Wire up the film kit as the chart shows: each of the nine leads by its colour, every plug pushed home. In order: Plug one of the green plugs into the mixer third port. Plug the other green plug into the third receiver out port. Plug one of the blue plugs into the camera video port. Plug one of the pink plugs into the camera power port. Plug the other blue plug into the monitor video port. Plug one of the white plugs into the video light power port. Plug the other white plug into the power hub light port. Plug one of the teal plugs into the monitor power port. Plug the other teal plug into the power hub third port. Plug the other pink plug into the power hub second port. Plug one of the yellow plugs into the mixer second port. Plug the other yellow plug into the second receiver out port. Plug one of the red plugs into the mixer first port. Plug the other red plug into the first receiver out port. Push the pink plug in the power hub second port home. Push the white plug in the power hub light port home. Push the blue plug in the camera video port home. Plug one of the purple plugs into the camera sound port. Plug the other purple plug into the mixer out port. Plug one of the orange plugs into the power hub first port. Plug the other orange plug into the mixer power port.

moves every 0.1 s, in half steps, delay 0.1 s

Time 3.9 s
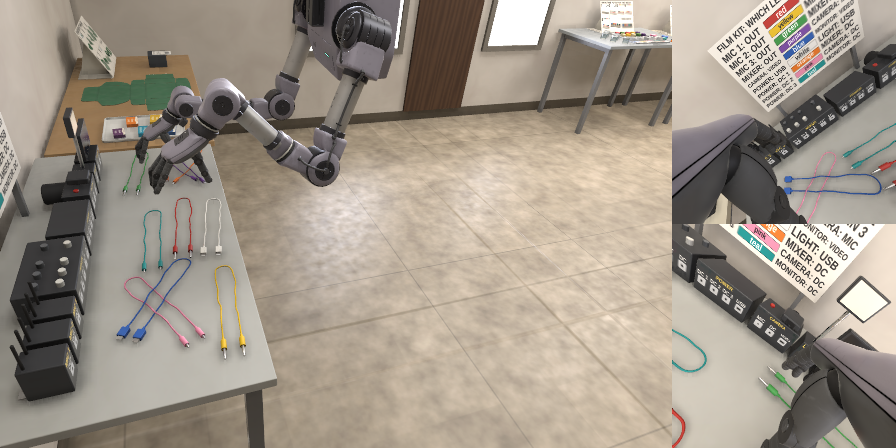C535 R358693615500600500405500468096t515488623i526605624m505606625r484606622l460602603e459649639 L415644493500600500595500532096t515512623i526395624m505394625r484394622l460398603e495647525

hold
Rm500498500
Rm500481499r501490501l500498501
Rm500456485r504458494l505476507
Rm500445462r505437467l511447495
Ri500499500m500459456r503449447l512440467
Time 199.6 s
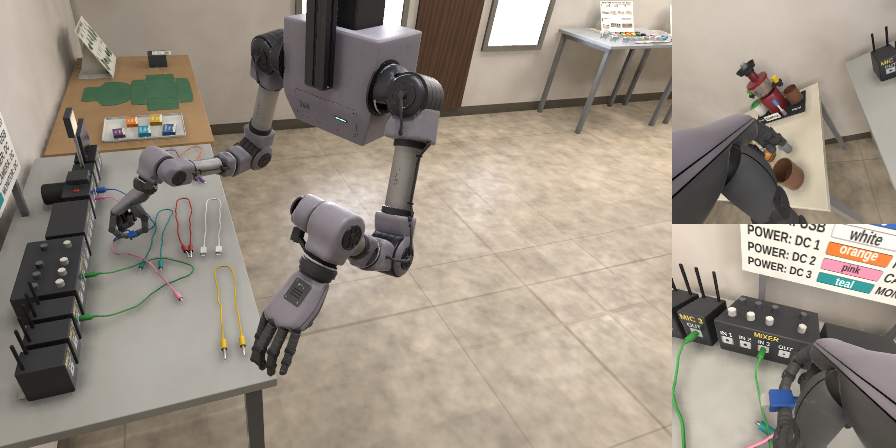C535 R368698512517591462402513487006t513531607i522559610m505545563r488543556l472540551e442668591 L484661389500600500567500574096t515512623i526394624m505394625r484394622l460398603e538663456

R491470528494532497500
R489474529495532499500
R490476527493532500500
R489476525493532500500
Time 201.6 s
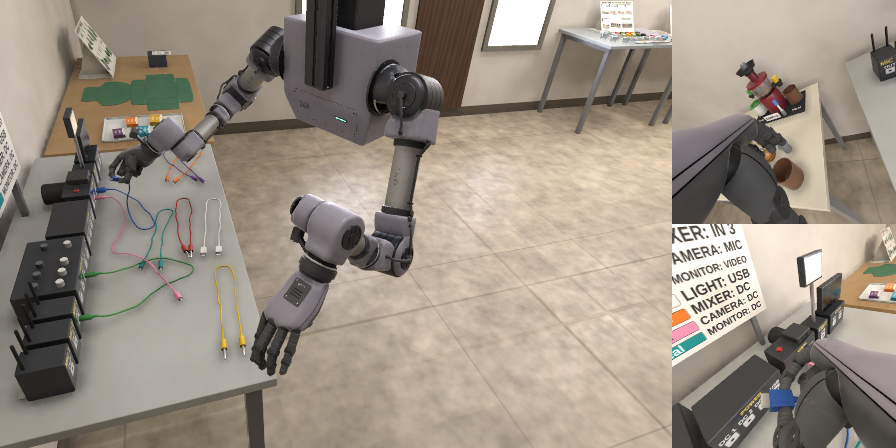C535 R345683555458573446435517574006t512531607i522559610m505545563r488543556l472540551e424635630 L484661389500600500567500574096t515512623i526394624m505394625r484394622l460398603e537663456

R464522561512530488500
R463524559512530488500
R462524557513530487500
R463522552513528487500
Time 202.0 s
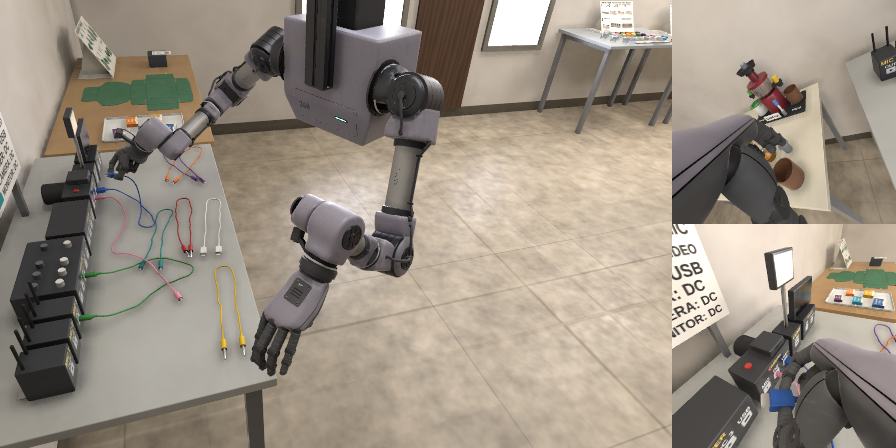C535 R336688569455581463454515588006t512531607i522559610m505545563r488543556l472540551e421637626 L484661389500600500567500574096t515512623i526394624m505394625r484394622l460398603e537663456

R467520547512526488500
R472518544511522491500
R481514534508518493500
R487508521504512495500
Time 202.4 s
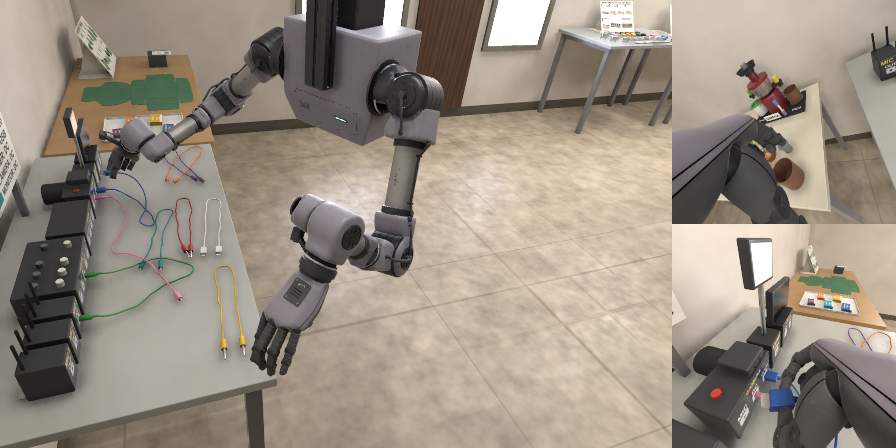C535 R329693580456587477472511595006t512531607i522559610m505545563r488543556l472540551e419641620 L484661389500600500567500574096t515512623i526394624m505394625r484394622l460398603e537664456

R493504509502506496500
hold
R500502500
hold
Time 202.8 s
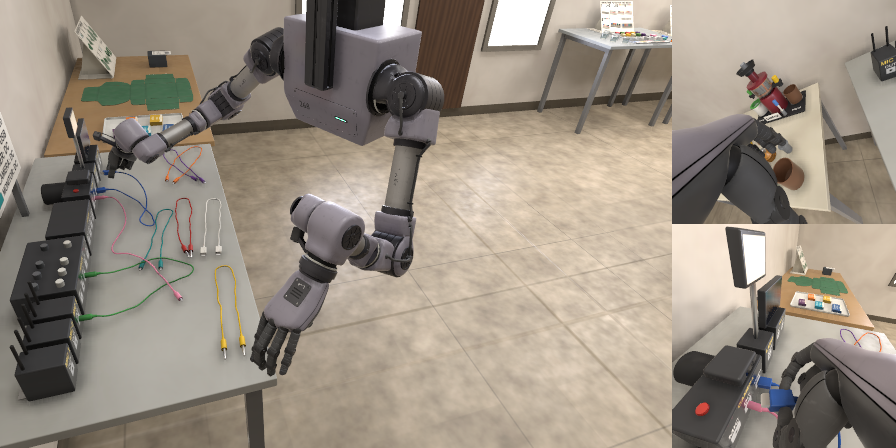C535 R328694581457588480476510597006t512531607i522559610m505545563r488543556l472540551e418642618 L484661389500600500567500574096t515512623i526394624m505394625r484394622l460398603e537663456

hold
B498495499
B492486497
B485474494
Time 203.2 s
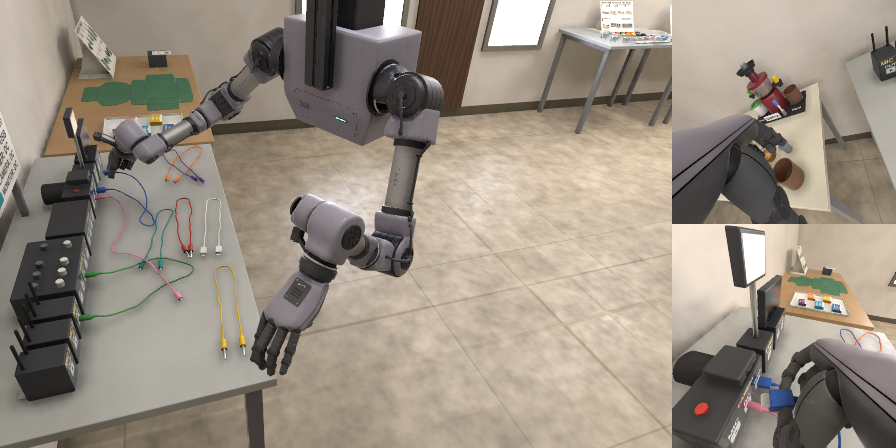C535 R328694582457588480477510597006t512531607i522559610m505545563r488543556l472540551e418643621 L483661389500600500567500574096t515512623i526394624m505394625r484394622l460398603e536663459

B479463491
B475455490
B472449489
B470445488
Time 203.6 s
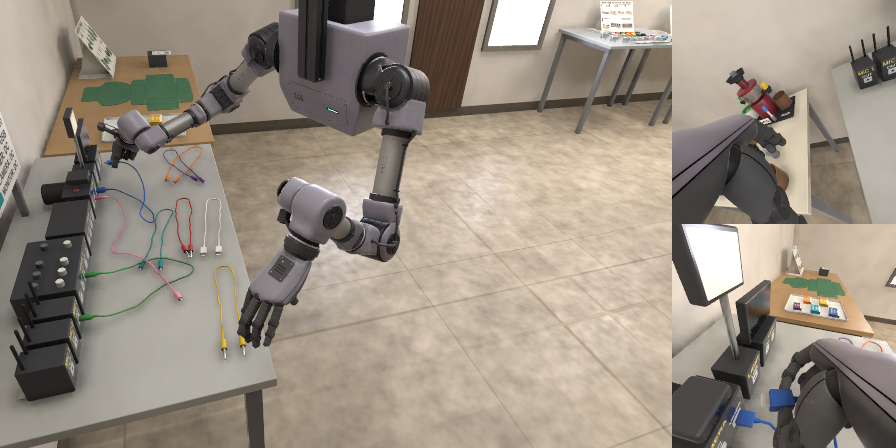C535 R323694606457588482479510597006t512531607i522559610m505545563r488543556l472540551e413642644 L473661409500600500569500572096t515512623i526394624m505394625r484394622l460398603e527663478

R499498503 B471446487
B472449488
B475454490
B479463492
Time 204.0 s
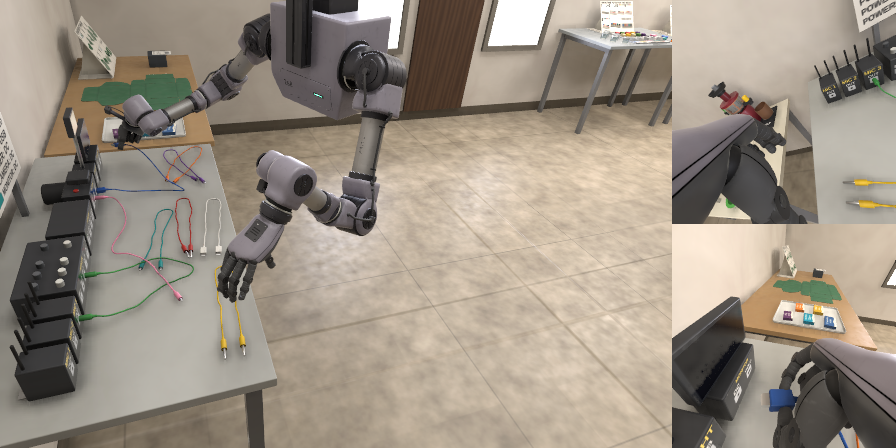C535 R317694638456588483483510598006t512531607i522559610m505545563r488543556l472540551e409642672 L459661436500600500572500570096t515512623i526394624m505394625r484394622l460398603e516663502

B484472493
B491483495
hold
hold
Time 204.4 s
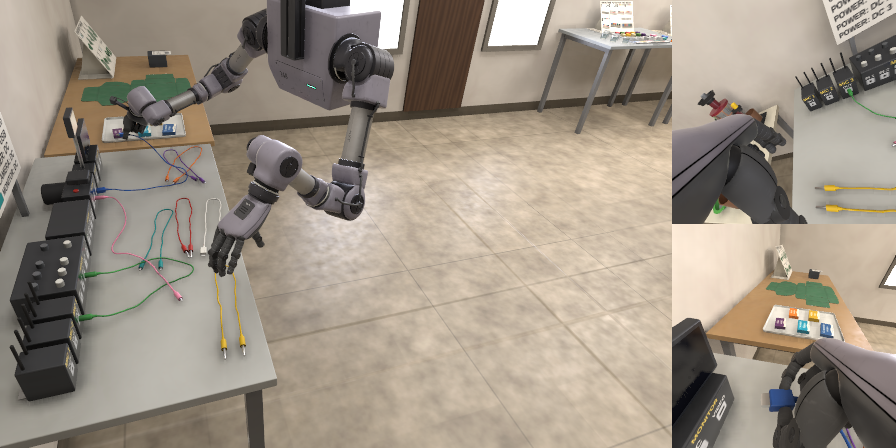C535 R314694654456588484484510598006t512531607i522559610m505545563r488543556l472540551e407642682 L453661449500600500573500569096t515512623i526394624m505394625r484394622l460398603e513664511

hold
hold
hold
hold
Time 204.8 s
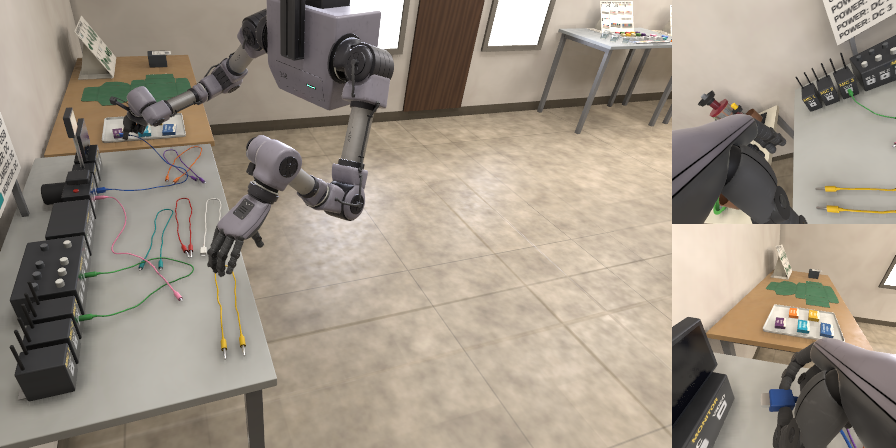C535 R315694652456588484484510598006t512531607i522559610m505545563r488543556l472540551e408642681 L454661448500600500573500569096t515512623i526394624m505394625r484394622l460398603e513663510

hold
R498494504500504500500
R492486507500510500500
R487476510501516497500
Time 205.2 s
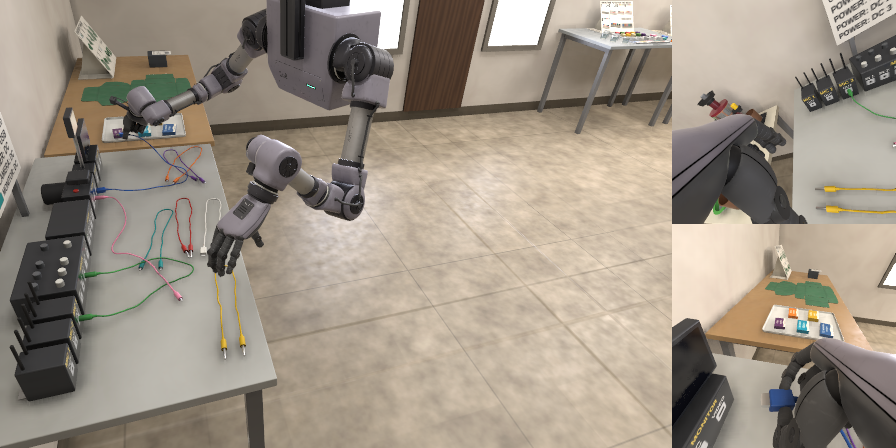C535 R314693653455588485487510599006t512531607i522559610m505545563r488543556l472540551e406642681 L454661448500600500573500569096t515512623i526394624m505394625r484394622l460398603e513663511

R484468516502522496500
R477462525502526496500
R475460533502528496500
R471458542501530497500
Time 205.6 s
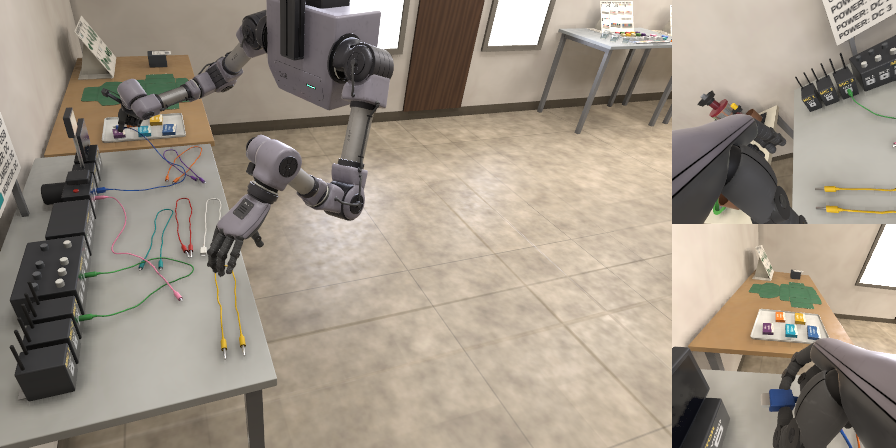C535 R310686658456589493504509600006t512531607i522559610m505545563r488543556l472540551e400640678 L454661448500600500573500569096t515512623i526394624m505394625r484394622l460398603e513663511

R470460548500528500500
R468464556498524501500
R469470562498522501500
R471474566499520503500
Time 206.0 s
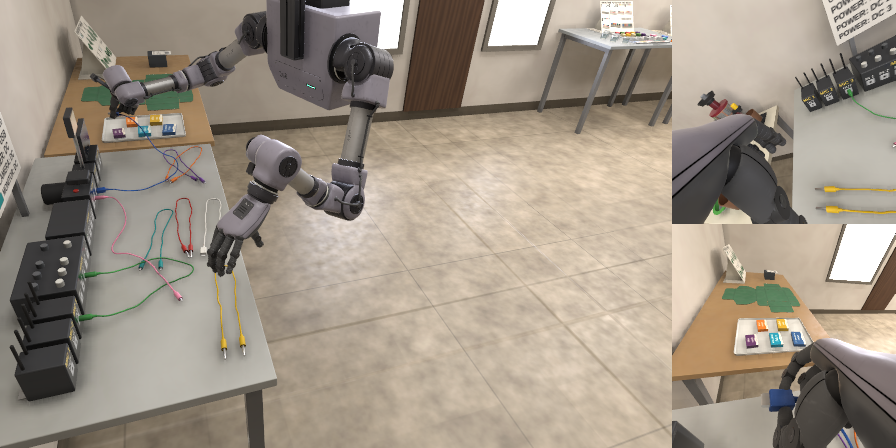C535 R304678669455589501523510597006t512531607i522559610m505545563r488543556l472540551e393633678 L454661448500600500573500569096t515512623i526394624m505394625r484394622l460398603e513663511

R472478567501520502500
R472484567502520499500
R474492566502520496500
R478506569504516495500
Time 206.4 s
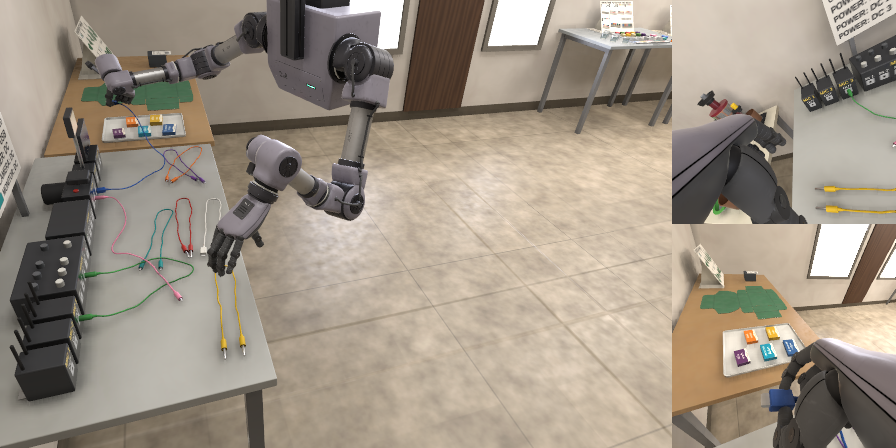C535 R297674684456590508538510592006t512531607i522559610m505545563r488543556l472540551e388630674 L454661448500600500573500569096t515512623i526394624m505394625r484394622l460398603e513663511

R482520571504508495500
R491536563502500499500
R498550557499492503500
R504562554500486504500
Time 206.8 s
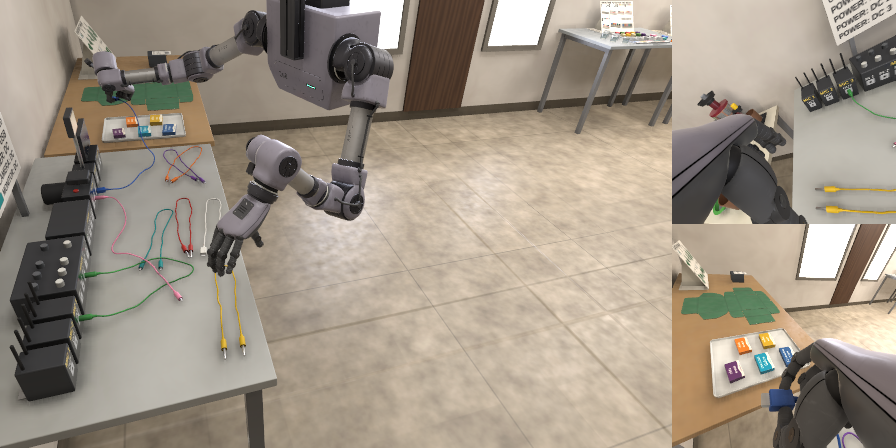C535 R294679699459591511542509590006t512531607i522559610m505545563r488543556l472540551e386631671 L453661448500600500573500569096t515512623i526394624m505394625r484394622l460398603e513663511

R505566548499482505500
R508570542499478505500
R511568538501476506500
R513564530502478503500
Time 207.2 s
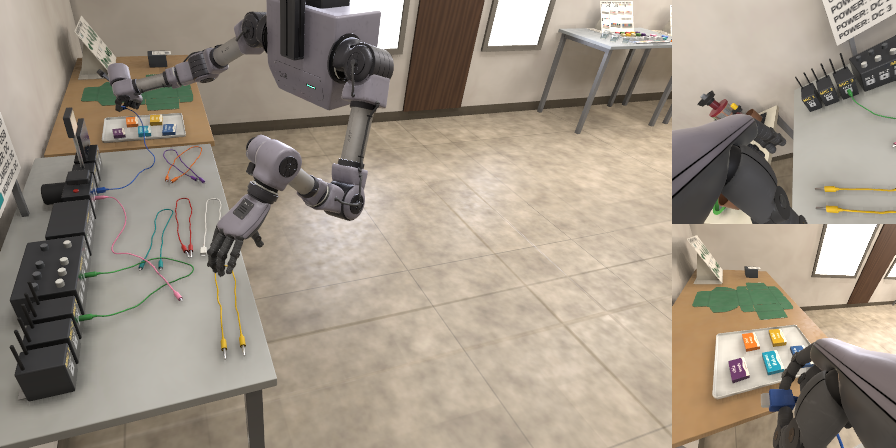C535 R295693709455589504529511595006t512531607i522559610m505545563r488543556l472540551e391633675 L454661448500600500573500569096t515512623i526394624m505394625r484394622l460398603e513663510

R509556520502480503500
R505542513501484502500
R506532510501488502500
R503516505
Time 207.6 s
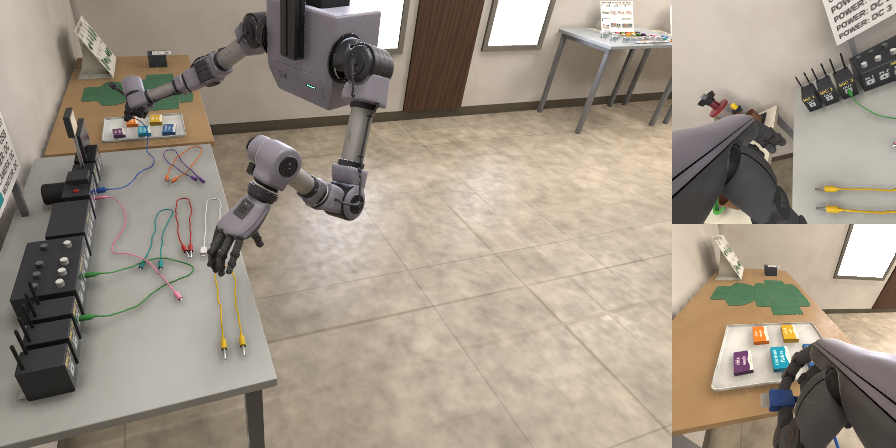C535 R297704713453588499516510598006t512531607i522559610m505545563r488543556l472540551e394636675 L454661448500600500573500569096t515512623i526394624m505394625r484394622l460398603e513663511

Rt506518493i498481488
hold
hold
R501506490502496499500
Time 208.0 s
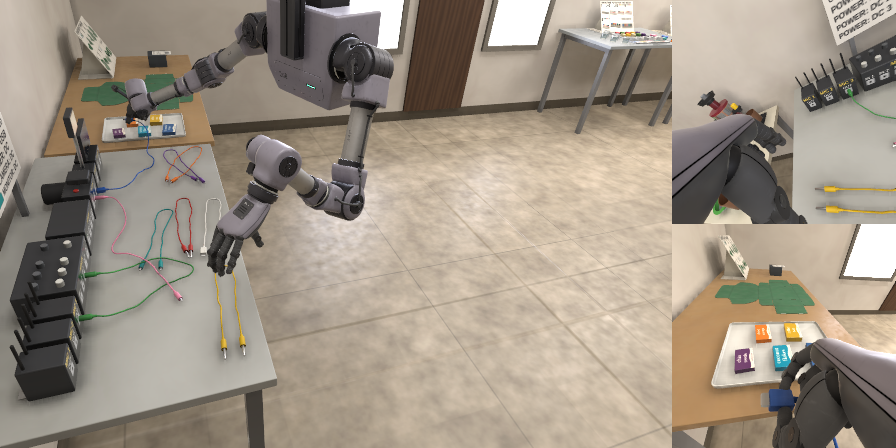C535 R297705713452588498514510598006t513531608i522559610m505545563r488543556l472540551e394637675 L454661448500600500573500569096t515512623i526394624m505394625r484394622l460398603e513663511

R500510479502490499500
R498514469502486499500
R497516460502482499500
R497518451500480500500
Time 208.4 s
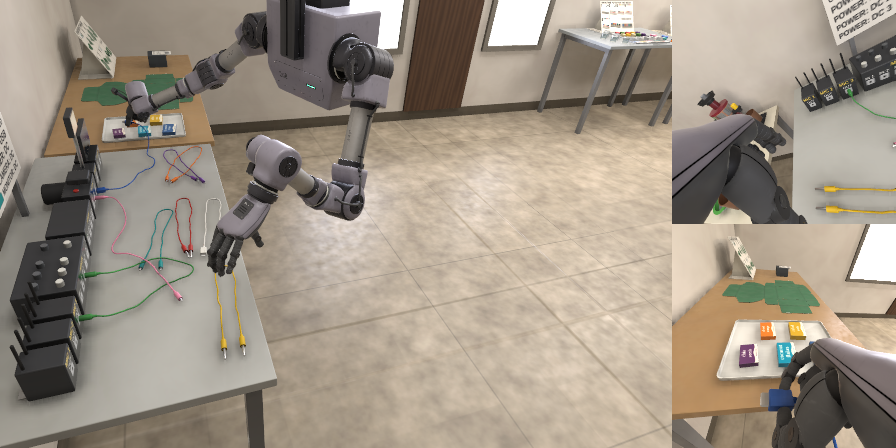C535 R297708708454588496507508599006t513530608i522559610m505545563r488543556l472540551e396639675 L454661448500600500573500569096t515512623i526394624m505394625r484394622l460398603e513663511

R496520446500480500500
R498522441502482499500
R497520437503484501500
R501518439503486501500
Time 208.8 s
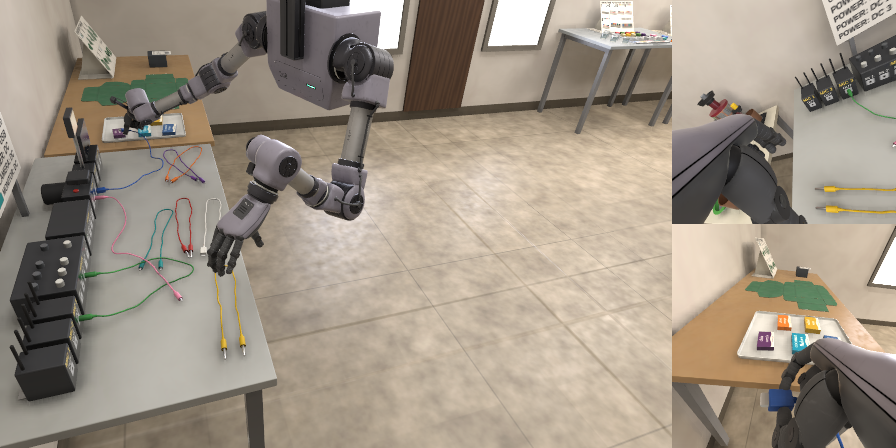C535 R297712696455589490492507599006t513530608i522559610m505545563r488543556l472540551e399643673 L454661448500600500573500569096t515512623i526394624m505394625r484394622l460398603e513663511

R504516440502488499500
R506514439502492499500
R505512437503496498500
R507514438503502498500
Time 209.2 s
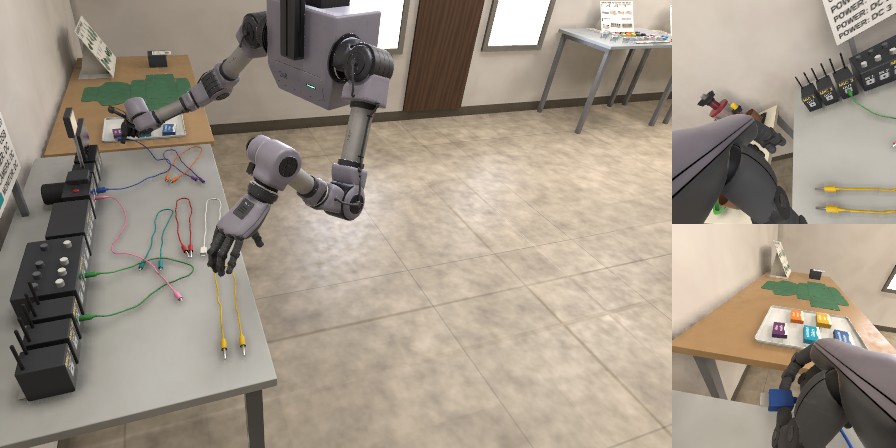C535 R298715682456589489485505599006t513530608i522559610m505545563r488543556l472540551e401648668 L454661448500600500573500569096t515512623i526394624m505394625r484394622l460398603e513663511

R506512436502504499500
R507512438500508500500
R509510441500512500500
R511508436500514500500
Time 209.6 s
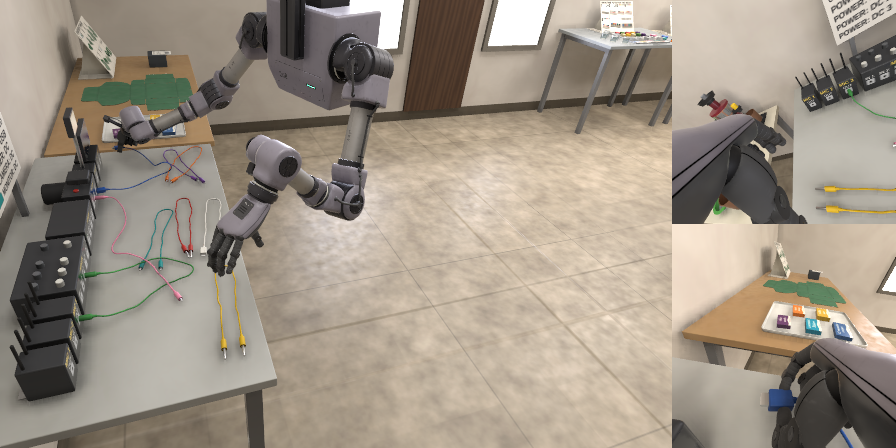C535 R299718669456590492490504599006t513530608i522559610m505545563r488543556l472540551e401653659 L454661448500600500573500569096t515512623i526394624m505394625r484394622l460398603e513664511

R512506433498516501500
R510504438498516501500
R511502447498514501500
R507502461498512501500
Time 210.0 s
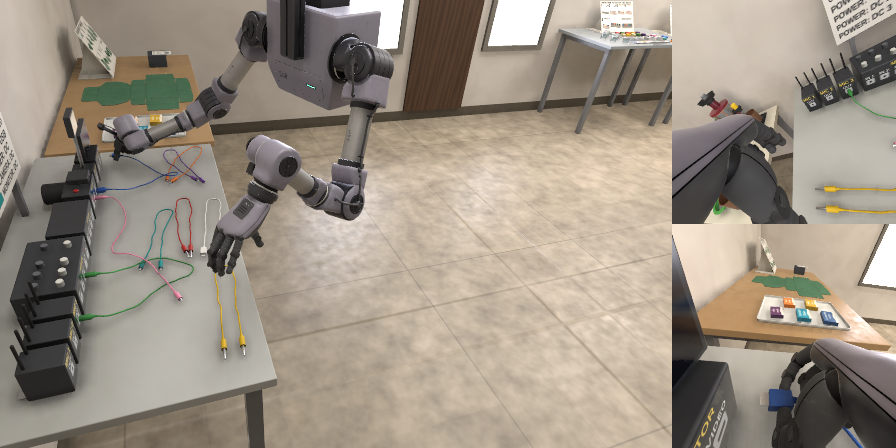C535 R302719655455589496501505600006t513530608i522559610m505545563r488543556l472540551e401657648 L454661448500600500573500569096t515512623i526394624m505394625r484394622l460398603e513664511

R504502475498508501500
R502500487t505519491
R502500496500502500500
R501502502
